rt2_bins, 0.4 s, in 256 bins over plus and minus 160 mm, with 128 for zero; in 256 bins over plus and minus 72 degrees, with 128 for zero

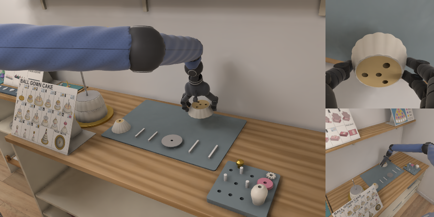R 959 -571 95, 37 9 -92, -26 97 0, 102, tips 0 -65 177, 15 62 178, -15 56 178. Base. Camera -150 -1113 788, 72 49 -49, 52 -85 -10

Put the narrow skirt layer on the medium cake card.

0 115 173 170 129 128 134 109 128 128 128 128 130 128 128 128 128 128 128 128
